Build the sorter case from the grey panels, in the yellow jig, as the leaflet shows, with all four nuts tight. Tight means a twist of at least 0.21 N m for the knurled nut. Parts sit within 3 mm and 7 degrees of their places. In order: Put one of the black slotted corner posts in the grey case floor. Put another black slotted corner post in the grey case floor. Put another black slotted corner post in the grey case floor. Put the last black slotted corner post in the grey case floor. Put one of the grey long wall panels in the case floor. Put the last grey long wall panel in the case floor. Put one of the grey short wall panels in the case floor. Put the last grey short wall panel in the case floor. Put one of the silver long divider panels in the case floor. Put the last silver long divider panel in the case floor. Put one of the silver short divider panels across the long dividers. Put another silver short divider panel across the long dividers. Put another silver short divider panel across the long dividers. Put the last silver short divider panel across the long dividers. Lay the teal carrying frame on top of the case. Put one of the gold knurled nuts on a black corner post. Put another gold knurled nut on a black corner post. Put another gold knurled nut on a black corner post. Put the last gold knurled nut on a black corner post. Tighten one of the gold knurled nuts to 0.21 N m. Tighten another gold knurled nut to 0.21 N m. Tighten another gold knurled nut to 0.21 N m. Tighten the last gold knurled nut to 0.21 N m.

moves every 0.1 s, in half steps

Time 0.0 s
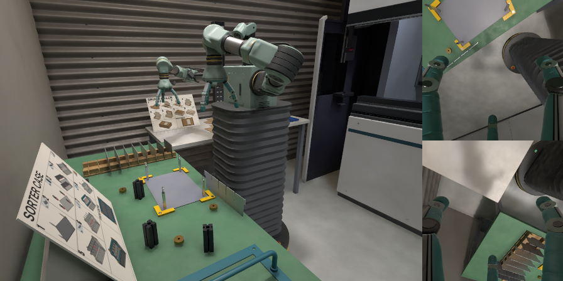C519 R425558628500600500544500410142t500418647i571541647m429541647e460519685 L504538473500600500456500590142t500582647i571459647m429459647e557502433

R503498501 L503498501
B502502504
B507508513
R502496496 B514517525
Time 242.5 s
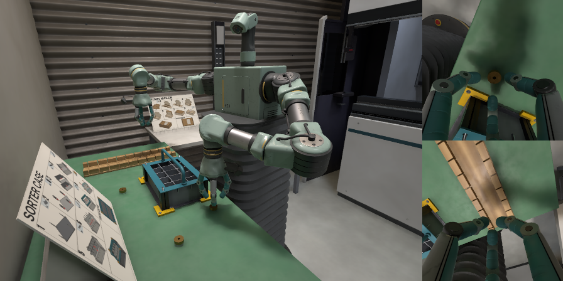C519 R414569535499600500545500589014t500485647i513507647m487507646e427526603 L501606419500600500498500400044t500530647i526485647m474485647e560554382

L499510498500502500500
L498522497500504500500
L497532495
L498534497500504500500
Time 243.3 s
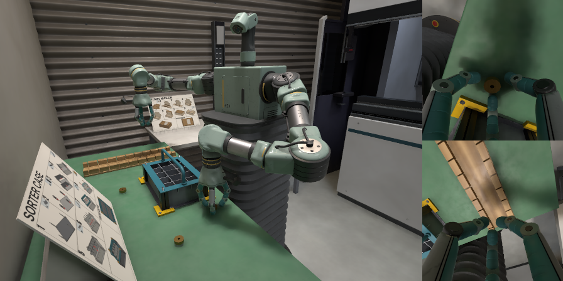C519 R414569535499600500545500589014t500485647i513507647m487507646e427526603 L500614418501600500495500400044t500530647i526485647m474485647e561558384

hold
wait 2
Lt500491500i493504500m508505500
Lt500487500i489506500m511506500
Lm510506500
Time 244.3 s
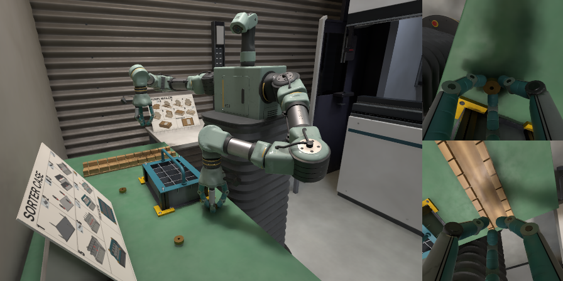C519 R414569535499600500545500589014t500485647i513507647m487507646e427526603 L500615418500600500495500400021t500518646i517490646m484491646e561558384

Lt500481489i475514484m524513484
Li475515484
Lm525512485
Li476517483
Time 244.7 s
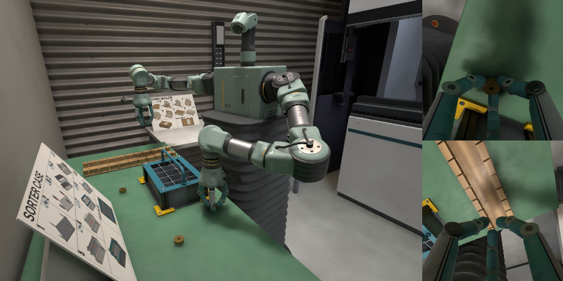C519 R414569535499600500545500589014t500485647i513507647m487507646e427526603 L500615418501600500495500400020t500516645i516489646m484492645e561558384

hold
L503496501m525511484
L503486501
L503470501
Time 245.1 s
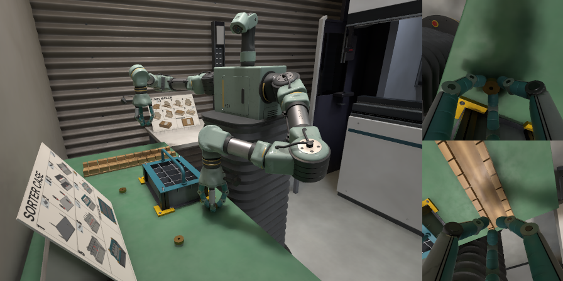C519 R414569535499600500545500589014t500485647i513507647m487507646e427526603 L500614418501600500495500400020t500517645i517490646m484492645e561558384

L500444504499496503500
L498420513501490502500
L490402527500482500500t500482491m525510485
L481396543500476500500
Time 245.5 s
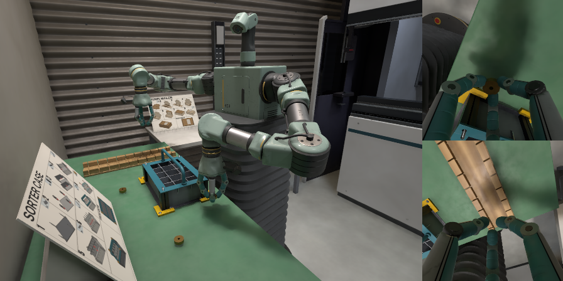C519 R414569535499600500545500589014t500485647i513507647m487507646e427526603 L499604420500600500500500400020t500517645i517490646m485492645e558553382

L473404565500472500500e412450505
L468418579500468500500e400454515
L467442582500468500500e401460521
L470466575500472500500e415480524
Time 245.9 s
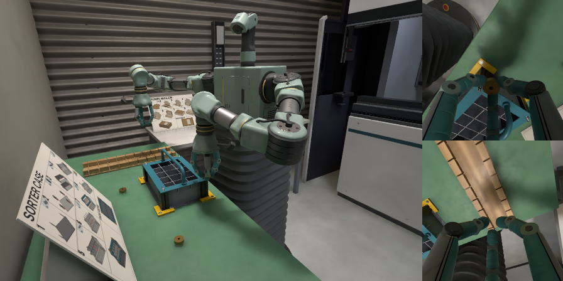C519 R413569535499600500545500589014t500485647i513507647m487507646e427526603 L494590431500600500517500401020t500517645i517490646m485492645e544545384

L480494553500480500500e441498523
L489512529500488500500e470504513
L497514511
L500508504
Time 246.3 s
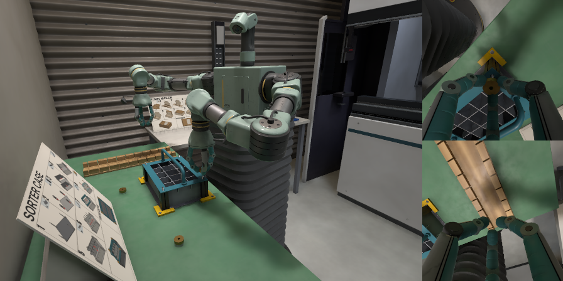C519 R413570535499600500545500589014t500485647i513507647m487507646e427526603 L491590438500600499526499403020t500517645i517490646m485492645e536545386

hold
hold
L503498501
hold
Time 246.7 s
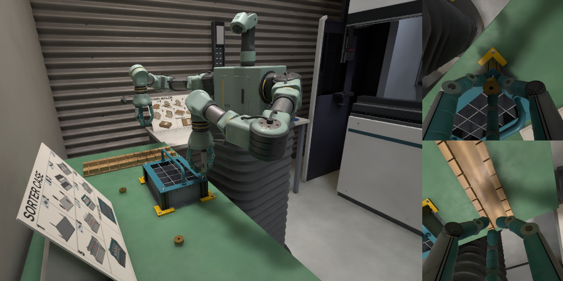C519 R413569535499600500545500589014t500485647i513507647m487507646e427526603 L490591438500600499526499403020t500517645i517490646m485492645e536545386

L504500500
L505504497502500499500
L505508497
L506510494
L505510497
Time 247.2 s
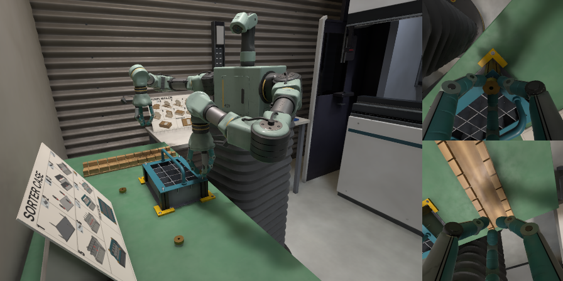C519 R414569535499600500545500589014t500485647i513507647m487507646e427526603 L491592437501600500526500403020t500517645i517490646m485492645e537546386

L505508497501500502500m525509485
L504506500
L504506500
L503504501
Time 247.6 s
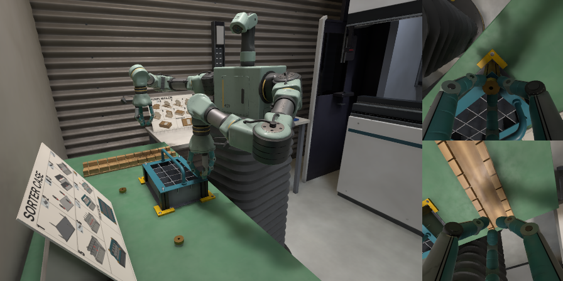C519 R414569535499600500545500589014t500485647i513507647m487507646e427526603 L491593437500600500526501403020t500517645i518491646m485491645e538547386

L503506501
L503498501
Li474515482m523510486
hold
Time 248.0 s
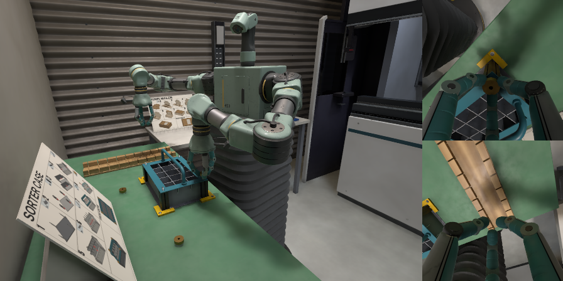C519 R414569535499600500545500589014t500485647i513507647m487507646e427526603 L491593437500600500526501403020t500517645i518491646m486491645e538547386

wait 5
L502500499
hold
Lt501482490i473515482m522510487
hold
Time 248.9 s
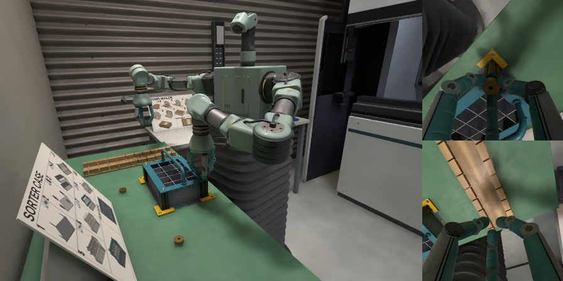C519 R414569535499600500545500589014t500485647i513507647m487507646e427526603 L491593437500600501526501403020t500517645i518491646m486491645e538547386

hold
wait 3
L502500499
L500502500t501482491i472514482m522510488
L499500498
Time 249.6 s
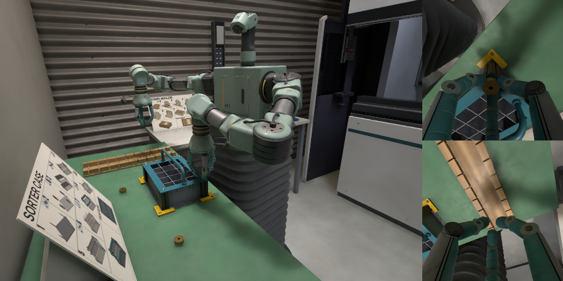C519 R414569535499600500545500589014t500485647i513507647m487507646e427526603 L491594437500600501526501403020t500516645i517490646m485491645e538547386

hold
L502498499t501483491i473516481m524511486
hold
L503500501
L503502501
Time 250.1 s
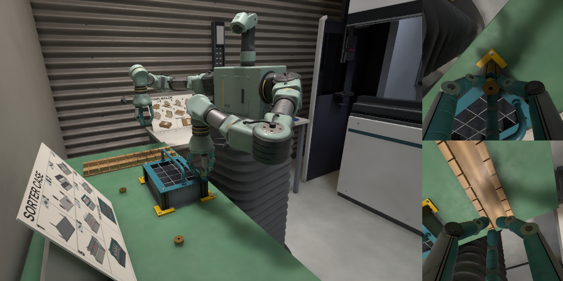C519 R414569535499600500545500589014t500485647i513507647m487507646e427526603 L491594437500600501526501403020t500516645i517489646m485491646e538547386

hold
hold
hold
L504500500500526500500
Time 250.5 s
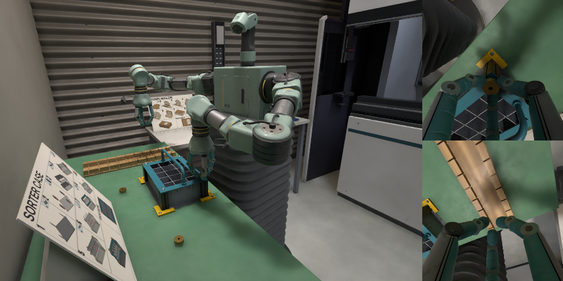C519 R414569535499600500545500589014t500485647i513507647m487507646e427526603 L491595437500600501526501403020t500516645i517489646m485491646e538548386

L504502500500554500500
L504502500500590500500
L504502500500614500500
L504500500500630500500t501484491i474517481m525509486
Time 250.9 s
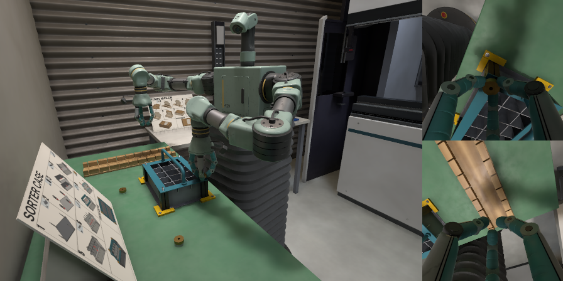C519 R413569535499600500545500589014t500485647i513507647m487507646e427526603 L491595437500600500485500401020t500516645i516489645m484492646e538544385

L504502500500636500500
L505502497500640500500
L505502497500640500500
L505500497500640500500t501483491i475518482m526507486
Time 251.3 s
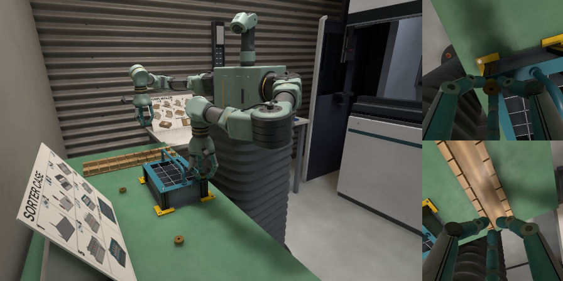C519 R414570535499600500545500589014t500485647i513507647m487507646e427526603 L491595437500600500420500440020t500516645i515489645m483492646e537536384

L507500496500640500500
L507500496500640500500
L506500494498640501500t501483491i474519481
L506500494498640501500
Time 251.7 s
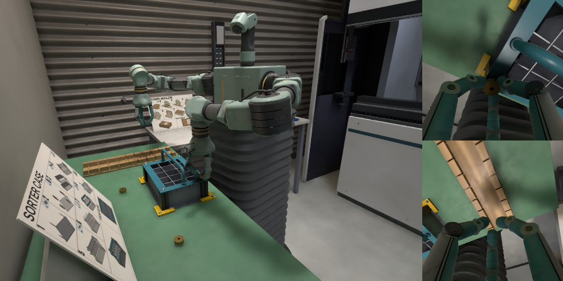C519 R413570535499600500545500589014t500485647i513507647m487507646e427526603 L491595438500600500401500514020t500517645i515490645m483492646e536528384

L506500494498640501500
L506500494500640500500t501482491i475518482m527506486
L503500494500640500500
L503500494498640501500
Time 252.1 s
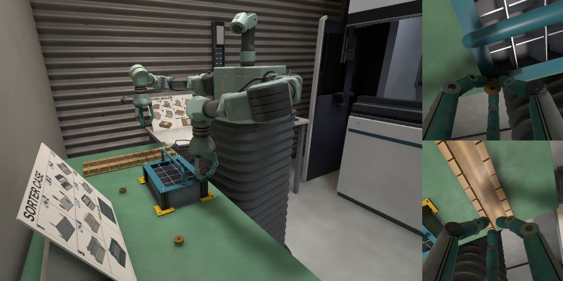C519 R414569535499600500545500589014t500485647i513507647m487507646e427526602 L491595438500600500440500580020t500518646i516491645m484493646e535521384

L503500494498640501500
L503500494498640501500
L500500493498640501500t501481490i476516482m526504486
L500500493498640501500
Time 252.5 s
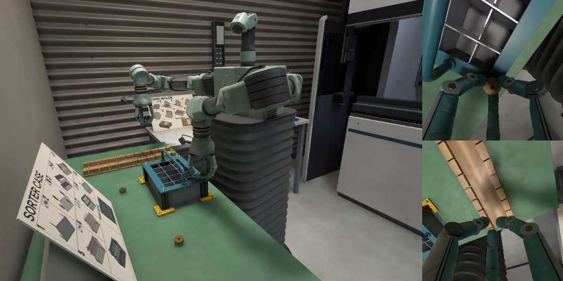C519 R414569535499600500545500589014t500485647i513507647m487507646e427526602 L491595437500600500515500599020t500518646i517492645m485492646e534514385

L500500496498640501500
L500500496501640502500
L498500497501640502500t501481490i473514482m523506487
L498500497501640502500
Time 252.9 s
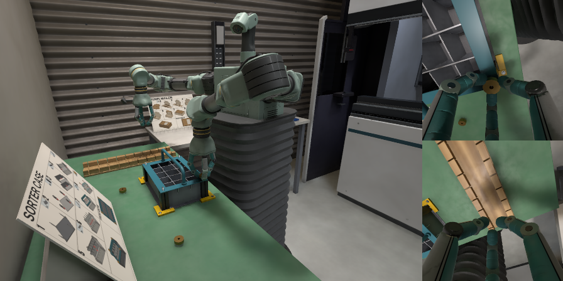C519 R414569535499600500545500589014t500485647i513507647m487507646e427526602 L491595437500600501580500559020t500518646i519493645m487491645e532508387

L499500498498632501500
L499498498498596501500t501481490m521508487
L500498500498554501500
hold
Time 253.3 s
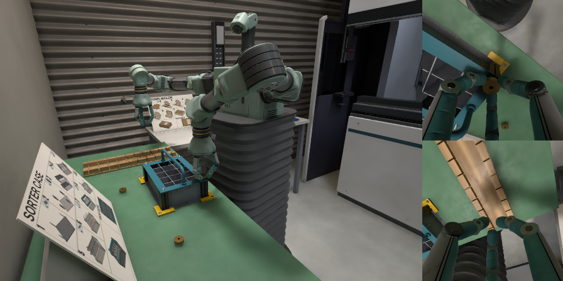C519 R413569535499600500545500589014t500485647i513507647m487507646e427526603 L491595437500600501600500504020t500517646i519492645m487491645e531503389

Lt501482490i472513482
Lt501482490
Lt501482491m521509488
Lt501491496i485507493m511505495
Lt500501500i500501500m501500500
Lt500502500i501500500m499499500
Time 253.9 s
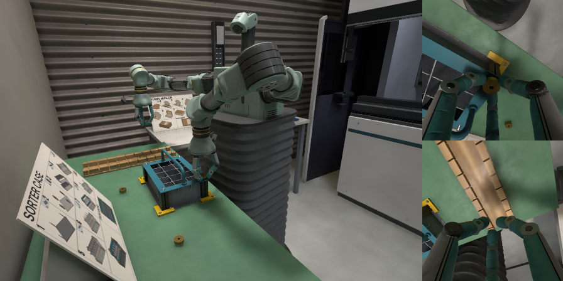C519 R414569535499600500545500589014t500485647i513507647m487507646e427526603 L491595437500600501600500501023t500519646i520492646m485491646e531503389

L502500499t500502500i502499500m498498500
L502500499t500503500i502498500m497498500
Lt500508500i506495500m492495500
Lt500510500i506494500m491496500
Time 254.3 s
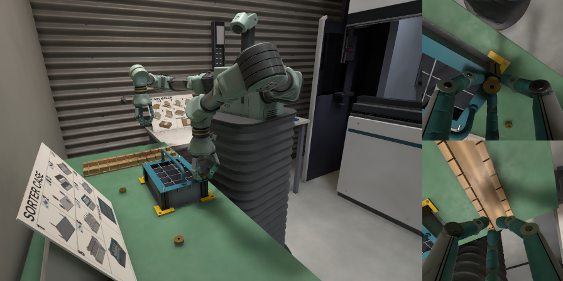C519 R413569535499600500545500589014t500485647i513507647m487507646e427526603 L491596437500600501600500501034t500525646i524489646m481488646e531503389

Lt500507500i504496500
Lm495498501
hold
L503490501i500499501
L503478501
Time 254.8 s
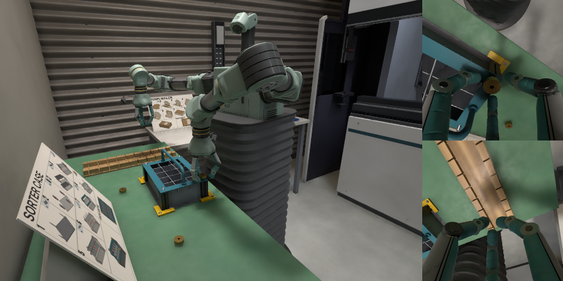C519 R414569535499600500545500589014t500485647i513507647m487507646e427526603 L491595437500600501600500502044t500530646i526486646m474485647e531503389

L505460493500496500500
L507446480500484500500
L510448462500472500500
L513466446500460500500
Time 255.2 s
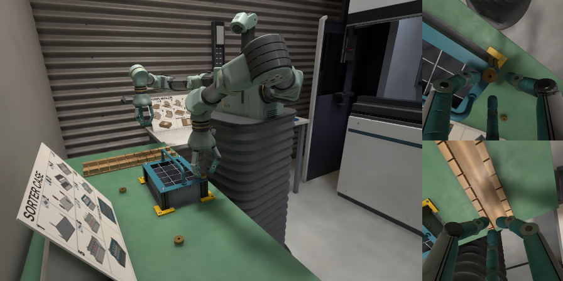C519 R413569535499600500545500589014t500485647i513507647m487507646e427526603 L491588434500600501600500508045t500530646i527485647m474485647e535498388

L513488435500454500500
L514504429500450500500
L513514427500448500500
L511518428500448500500
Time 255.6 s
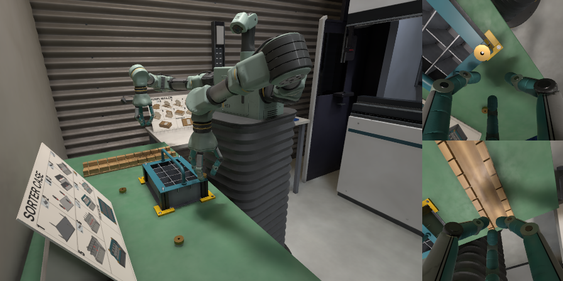C519 R414569535499600500545500589014t500485647i513507647m487507646e427526603 L493588423499600501594500535044t500530646i527485647m474485647e544499384

L509520428500448500500
L504518428498450501500
L499518427498450501500
L493516428498450501500
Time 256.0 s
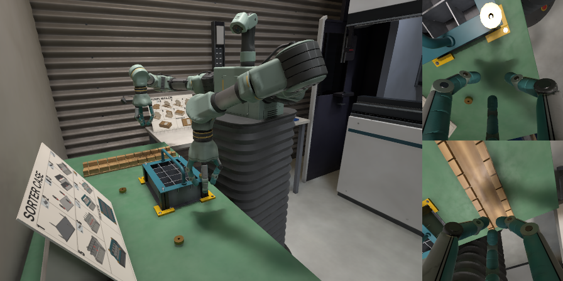C519 R414569535499600500545500589014t500485647i513507647m487507646e427526603 L493591411499600500580500560044t500530646i527485647m474485647e551503381

L488518428500448500500
L483518431500448500500
L475520434500448500500
L468520438498450501500
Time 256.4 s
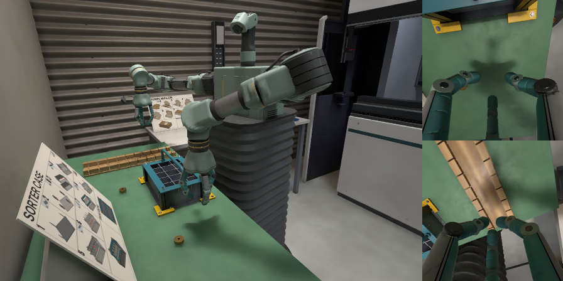C519 R414569535499600500545500589014t500485647i513507647m487507646e427526603 L490594400500600500559500581044t500530646i527485647m474485647e552507380

L464520438498450501500
L460520440498450501500
L459524443498450501500
L458526444498448501500
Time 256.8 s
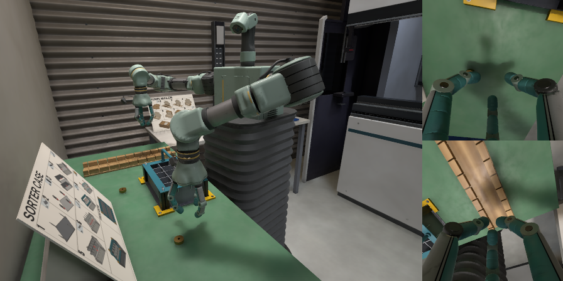C519 R414569535499600500545500589014t500485647i513507647m487507646e427526603 L484598390500600500534500594044t500530646i527485647m474485647e548511380

L463528448498452501500
L468528454498458501500
L476528463500466500500
L483528475500474500500
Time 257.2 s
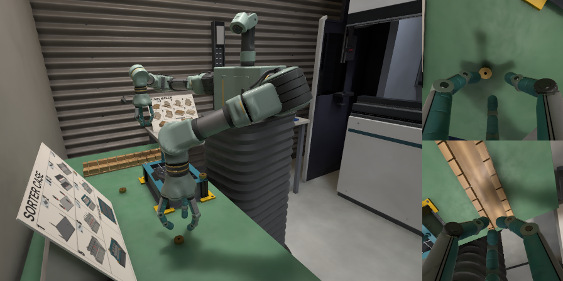C519 R414569535499600500545500589014t500485647i513507647m487507646e427526603 L478603382500600499510501600044t500530646i527485647m474485647e543516381

L490522483498482501500
hold
hold
L503500501
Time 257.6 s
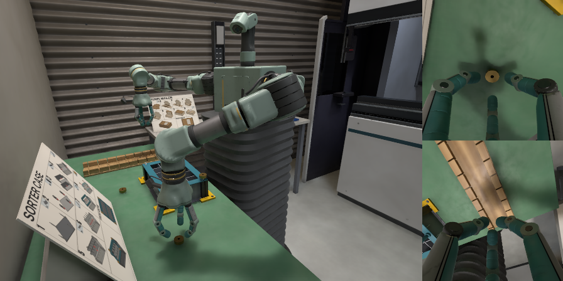C519 R414569535499600500545500589014t500485647i513507647m487507646e427526603 L476606380500600499502501600044t500530646i527485647m474485647e541519382

hold
hold
L501510502503504501500
L500520500503508501500
L500532500503510501500
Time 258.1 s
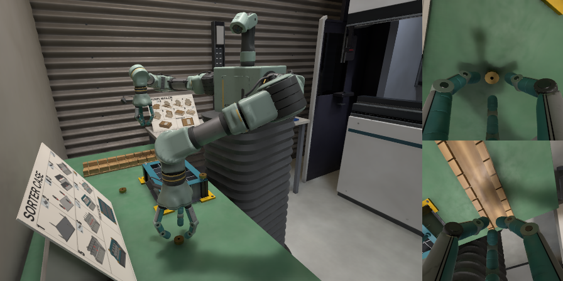C519 R414569535499600500545500589014t500485647i513507647m487507646e427526603 L476608380500600500503500600044t500530646i527485647m474485647e541520382

L500534500
L501532502501504502500
L503526501
L503516501
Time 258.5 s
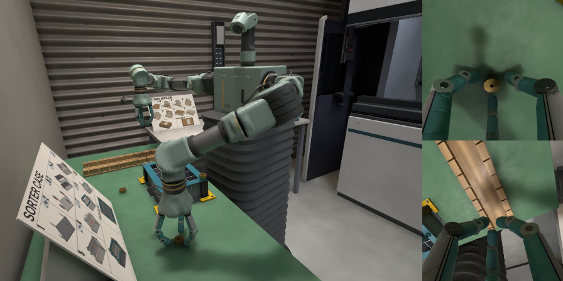C519 R414569535499600500545500589014t500485647i513507647m487507646e427526603 L476614380499600500507500600044t500530646i527485647m474485647e540524382

hold
hold
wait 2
Lt500493501i492504500m507505500
Lt500489501i489506500m510506500
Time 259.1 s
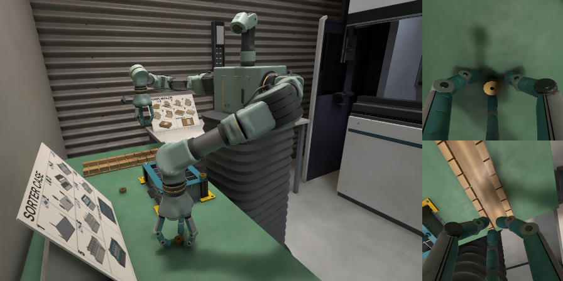C519 R414569535499600500545500589014t500485647i513507647m487507646e427526603 L475615380499600500507500600042t500529646i525485647m475485647e540524382

Lt500489501i489506500m510506500
Lt500496499i494503498m505503498
Lt500490495i486508493m513508493
Lt500484491i479512487m521512487
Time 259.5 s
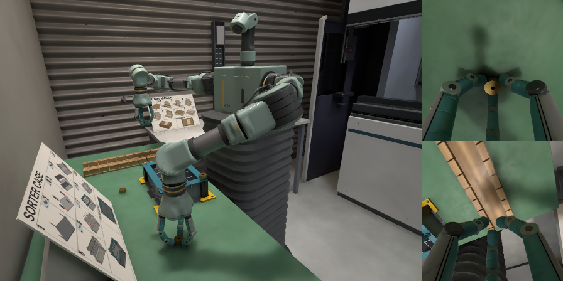C519 R414569535499600500545500589014t500485647i513507647m487507646e427526603 L476615380499600500507500600023t500520646i516491646m483491646e540524382

Lt500481490i476513485m524513485
L503496501t500481490i476513484m526514484
Li476513484
Lm526514483
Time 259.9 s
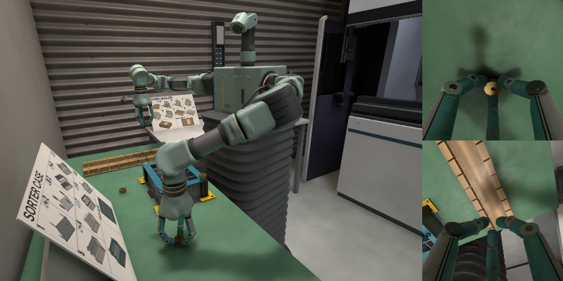C519 R414569535499600500545500589014t500485647i513507647m487507646e427526603 L476615380499600500507500600020t500518645i515492646m483491646e540524382

hold
hold
L503480501
L501464502500496500500
L499446510500484500500
